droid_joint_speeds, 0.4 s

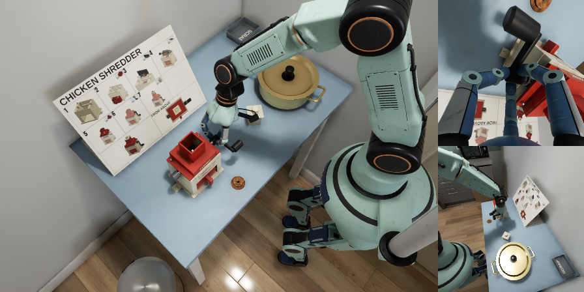R joints 10 16 117 28 39 -90, 435 -14 110, 12 25 -96, 51 82 28, 15, tips 0 -11 145, 15 8 145, -16 9 145. Torso joints 280. Base. Camera 318 470 961, 11 -47 -88, -98 -21 0

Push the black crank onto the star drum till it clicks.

[-0.06, 0.02, -0.04, -0.02, 0.00, 0.08, 1.00, 0.000, 0.000, 0.000, 0.000, 0.000, 0.000, 0.000, 0.000, 0.000, 0.000, 0.000, 0.000, 0.000]
